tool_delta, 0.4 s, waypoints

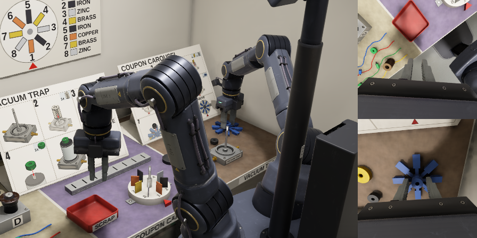R 233 903 1775, 0 100 0, 71 0 70, 40. L -171 728 1109, 0 100 0, 100 0 -1, 20. Base. Camera 930, 2 45 89, 100 -5 0

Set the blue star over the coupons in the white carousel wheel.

R500500502500500500460 L500500500500500500500 B500500500
